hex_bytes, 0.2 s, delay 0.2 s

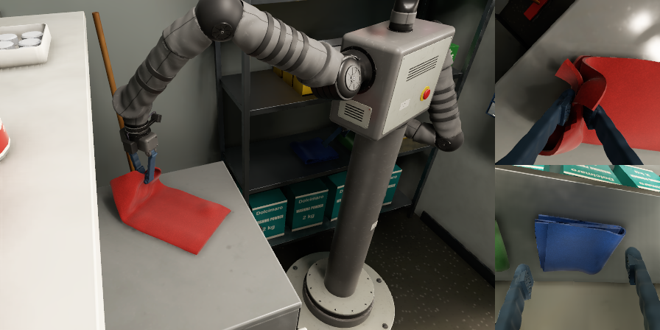R 414 895 1415, -31 88 36, -76 0 -65, 124. L -303 660 828, -4 100 2, 86 5 -50, 8. Camera 1037, 0 60 80, 100 0 0

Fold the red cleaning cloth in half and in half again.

80080080080080080000080F9EF7A284E7F97C7F11
